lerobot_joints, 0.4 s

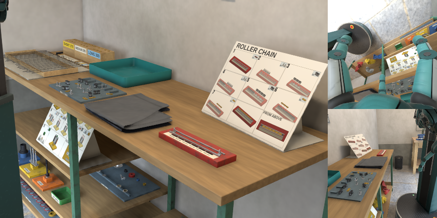R joints -57 36 60 37 -115 67, 281 415 146, 0 0 -100, 100 0 0, 148, tips 0 -84 153, 73 42 153, -73 42 153. Torso joints 845. Base. Camera -893 -864 551, 88 35 -33, 38 -92 3
{"j1.pos": -56.9, "j2.pos": 36.4, "j3.pos": 59.7, "j4.pos": 36.7, "j5.pos": -115.3, "j6.pos": 67.3, "grip.pos": 100, "thumb_x.pos": 0.0, "thumb_y.pos": -84.2, "thumb_z.pos": 152.5, "index_x.pos": 72.7, "index_y.pos": 42.0, "index_z.pos": 152.6, "middle_x.pos": -72.7, "middle_y.pos": 42.0, "middle_z.pos": 152.6, "t1.pos": 845.0, "forward.pos": 0.0, "left.pos": 0.0, "turn_left.pos": 0.0}

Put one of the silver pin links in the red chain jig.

{"j1.pos": -57.4, "j2.pos": 36.0, "j3.pos": 60.6, "j4.pos": 36.7, "j5.pos": -115.3, "j6.pos": 68.0, "grip.pos": 100, "thumb_x.pos": 0.0, "thumb_y.pos": -84.1, "thumb_z.pos": 152.6, "index_x.pos": 72.7, "index_y.pos": 42.0, "index_z.pos": 152.6, "middle_x.pos": -72.7, "middle_y.pos": 42.0, "middle_z.pos": 152.6, "t1.pos": 845.0, "forward.pos": 50.3, "left.pos": -2.8, "turn_left.pos": -6.6}
